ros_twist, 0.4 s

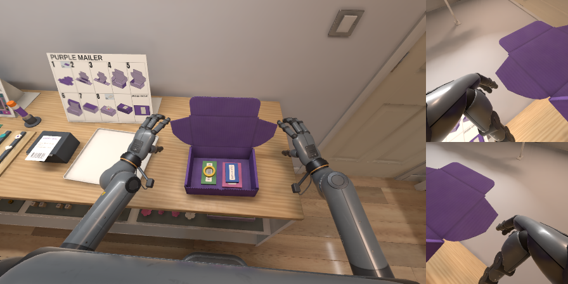R 546 -221 953, 76 31 -58, 54 22 82, 96, tips 17 -13 122, 29 106 123, 6 107 124, -18 107 121. L 529 224 953, 78 -25 -57, -54 18 -82, 96, tips 17 13 122, 29 -106 123, 6 -107 125, -18 -107 121. Base. Camera 123 6 1479, 59 5 -81, 8 -100 0

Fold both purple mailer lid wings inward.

right_twist: {linear: {x: -0.006, y: 0.010, z: 0.000}, angular: {x: 0.00, y: 0.00, z: 0.00}}
right_gripper: {position: 0.096}
right_thumb: {thumb_x: 0.000, thumb_y: 0.000, thumb_z: 0.000}
right_index: {index_x: 0.000, index_y: 0.000, index_z: 0.000}
right_middle: {middle_x: 0.000, middle_y: 0.000, middle_z: 0.000}
right_ring: {ring_x: 0.000, ring_y: 0.000, ring_z: 0.000}
left_twist: {linear: {x: -0.004, y: -0.010, z: 0.000}, angular: {x: 0.00, y: 0.00, z: 0.00}}
left_gripper: {position: 0.096}
left_thumb: {thumb_x: 0.000, thumb_y: 0.000, thumb_z: 0.000}
left_index: {index_x: 0.000, index_y: 0.000, index_z: 0.000}
left_middle: {middle_x: 0.000, middle_y: 0.000, middle_z: 0.000}
left_ring: {ring_x: 0.000, ring_y: 0.000, ring_z: 0.000}
cmd_vel: {linear: {x: 0.000, y: 0.000}, angular: {z: 0.000}}
